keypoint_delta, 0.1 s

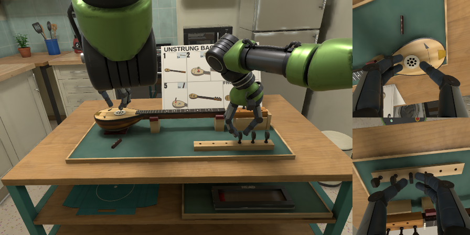R 179 336 583, -5 100 0, -100 -5 3, 15, tips 0 -16 145, 12 16 146, -12 16 146. L -219 284 710, 0 100 0, -92 0 39, 34, tips 0 26 145, 12 -25 146, -12 -25 147. Base. Camera 1289, -2 44 90, 100 5 0

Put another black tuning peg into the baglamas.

R501506499505500501496499501t500501500i500500500m500500500 L500500500505500498496500502t500500500i500500500m500500500 B500500500
